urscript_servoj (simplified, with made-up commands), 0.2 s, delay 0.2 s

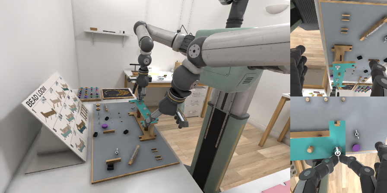R joints 114 51 -122 136 -76 1 -95, 369 -261 131, -1 -9 -100, -7 -99 9, 0, tips 0 -8 144, 23 78 145, 0 7 146, -23 82 144. L joints 102 45 -106 124 -56 10 -18, 423 75 158, -6 -40 -92, 99 -15 0, 126, tips 0 73 146, 23 -73 147, 0 -73 147, -23 -73 147. Torso joints 758. Camera 720 466 456, -43 -82 -37, -90 43 9
right: servoj([1.9859, 0.8939, -2.1255, 2.3786, -1.3198, 0.0178, -1.6555])
right: rq_move(255)
right: set_thumb([0.000, -0.008, 0.144])
right: set_index([0.023, 0.078, 0.145])
right: set_middle([0.000, 0.007, 0.146])
right: set_ring([-0.023, 0.082, 0.144])
left: servoj([1.7716, 0.7825, -1.8546, 2.1591, -0.9807, 0.1774, -0.3174])
left: rq_move(0)
left: set_thumb([0.000, 0.073, 0.146])
left: set_index([0.023, -0.073, 0.147])
left: set_middle([0.000, -0.073, 0.147])
left: set_ring([-0.023, -0.073, 0.147])
set_torso([0.758])

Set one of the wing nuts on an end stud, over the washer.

right: rq_move(254)
right: set_thumb([0.000, 0.001, 0.140])
right: set_middle([0.000, -0.008, 0.139])
right: set_ring([-0.023, 0.081, 0.144])
left: servoj([1.7918, 0.5597, -1.8325, 2.0954, -1.0726, 0.1660, -0.1539])
left: rq_move(54)
left: set_thumb([0.000, 0.059, 0.145])
left: set_index([0.023, -0.056, 0.147])
left: set_middle([0.000, -0.056, 0.146])
left: set_ring([-0.023, -0.056, 0.147])
